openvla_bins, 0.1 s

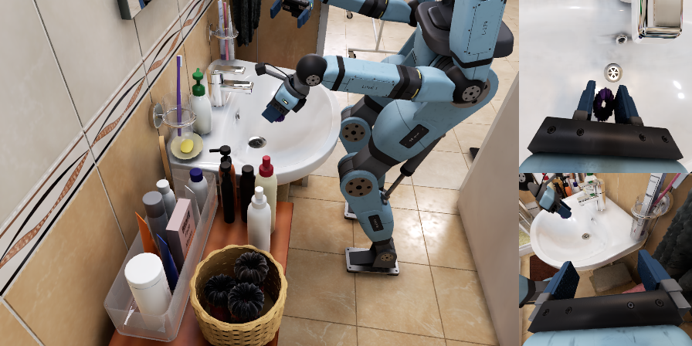R 91 -526 1285, -53 77 -35, -84 -44 32, 94. L 34 -169 1052, -54 48 69, 33 -64 70, 32. Camera 701, 0 -74 -67

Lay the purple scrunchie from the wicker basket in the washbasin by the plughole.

128 128 128 128 128 128 255 127 130 134 128 127 128 80
